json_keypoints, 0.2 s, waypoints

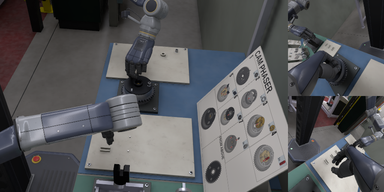R 387 -238 114, 1 0 -100, -34 94 0, 10, tips 15 35 125, 23 59 125, 6 60 125, -10 40 66, -21 39 60. L 431 87 69, 0 -1 -100, 41 91 -1, 0, tips 25 -51 120, 23 -56 126, 5 -45 120, -10 -43 56, -22 -42 51. Base. Camera 487 -793 802, -1 73 -69, 100 6 4
{"right": {"points": [386.8, -238.1, 233.7, 392.5, -251.7, 113.7, 382.3, -223.6, 113.8], "thumb": [14.8, 34.6, 124.7], "index": [23.4, 59.3, 125.4], "middle": [6.3, 59.8, 125.5], "ring": [-9.5, 40.1, 65.8], "little": [-21.0, 38.8, 59.8]}, "left": {"points": [430.4, 88.3, 189.4, 435.1, 96.4, 69.3, 426.9, 78.2, 69.4], "thumb": [25.4, -50.7, 120.3], "index": [23.5, -55.7, 126.1], "middle": [5.0, -44.8, 120.2], "ring": [-10.1, -43.2, 55.8], "little": [-21.9, -41.6, 51.3]}, "base": [0.0, 0.0, 0.000]}

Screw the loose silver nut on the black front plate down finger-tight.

{"right": {"points": [387.0, -237.8, 233.8, 392.8, -251.7, 113.8, 382.4, -223.0, 113.8], "thumb": [15.0, 35.3, 124.7], "index": [24.4, 59.4, 125.4], "middle": [6.4, 60.7, 125.6], "ring": [-9.6, 40.2, 65.3], "little": [-20.8, 38.7, 59.9]}, "left": {"points": [431.7, 89.5, 193.8, 436.2, 97.4, 73.8, 428.2, 79.0, 73.9], "thumb": [18.9, -54.8, 118.3], "index": [22.0, -45.6, 122.1], "middle": [5.0, -46.8, 121.5], "ring": [-10.2, -42.8, 56.7], "little": [-21.2, -40.8, 52.1]}, "base": [0.0, 0.3, 0.000]}
